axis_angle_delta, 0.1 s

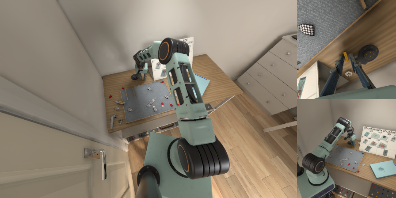R 626 346 26, 26 3 -97, -11 99 0, 26. Base. Camera -14 150 730, 50 11 -86, 22 -98 0

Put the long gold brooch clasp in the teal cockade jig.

position: 0.0 0.0 0.0; gripper: 0.0
base: 0.0 0.0 0.0
